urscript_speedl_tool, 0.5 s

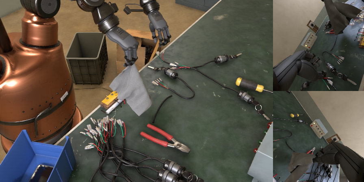R -47 519 684, 0 100 -1, 84 -1 -54, 0, tips 11 34 106, 15 44 106, 4 42 106, -11 38 102. L 56 610 916, 4 100 -7, -54 8 84, 24, tips 12 -21 104, 17 -58 105, 3 -58 105, -11 -58 103. Camera 755, -3 69 72, 100 5 0

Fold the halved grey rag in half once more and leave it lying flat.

speedl(in_tool([0.003, 0.001, -0.120, 0.02, 0.01, -0.29]), a=5) # right
rq_move(253) # right
set_thumb([0.000, 0.000, 0.000]) # right
set_index([0.000, 0.000, 0.000]) # right
set_middle([0.000, 0.000, 0.000]) # right
set_ring([0.000, 0.000, 0.000]) # right
speedl(in_tool([0.000, 0.000, 0.000, 0.00, 0.00, 0.00]), a=5) # left
rq_move(177) # left
set_thumb([0.000, 0.000, 0.000]) # left
set_index([0.000, 0.000, 0.000]) # left
set_middle([0.000, 0.000, 0.000]) # left
set_ring([0.000, 0.000, 0.000]) # left
